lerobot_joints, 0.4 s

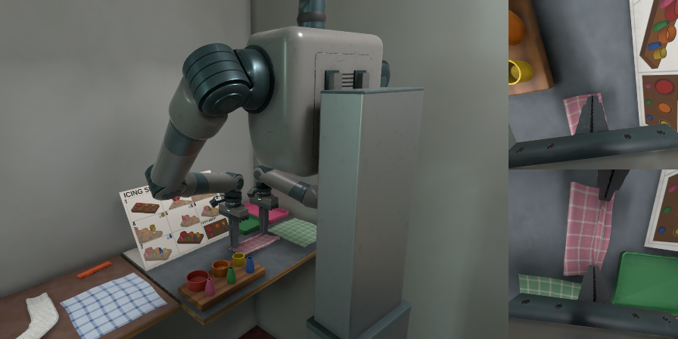R joints 12 8 -9 91 10 -101 94, 531 -246 25, 1 0 -100, 100 9 1, 2. L joints 50 2 -90 72 51 -77 -10, 515 -81 25, 1 0 -100, 100 9 1, 2. Torso joints 942. Base. Camera -494 591 658, 76 -59 -26, -61 -79 -2
{"right_j1.pos": 12.4, "right_j2.pos": 8.3, "right_j3.pos": -9.4, "right_j4.pos": 90.8, "right_j5.pos": 10.2, "right_j6.pos": -101.2, "right_j7.pos": 94.2, "right_grip.pos": 2, "left_j1.pos": 50.0, "left_j2.pos": 2.5, "left_j3.pos": -90.3, "left_j4.pos": 72.4, "left_j5.pos": 51.3, "left_j6.pos": -76.8, "left_j7.pos": -10.0, "left_grip.pos": 2, "t1.pos": 941.9, "forward.pos": 0.0, "left.pos": 0.0, "turn_left.pos": 0.0}

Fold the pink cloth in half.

{"right_j1.pos": 12.6, "right_j2.pos": 8.3, "right_j3.pos": -9.4, "right_j4.pos": 89.9, "right_j5.pos": 10.2, "right_j6.pos": -100.5, "right_j7.pos": 94.0, "right_grip.pos": 21, "left_j1.pos": 49.8, "left_j2.pos": 2.3, "left_j3.pos": -90.3, "left_j4.pos": 71.6, "left_j5.pos": 51.3, "left_j6.pos": -76.4, "left_j7.pos": -10.4, "left_grip.pos": 20, "t1.pos": 941.9, "forward.pos": 0.2, "left.pos": 0.0, "turn_left.pos": 0.0}
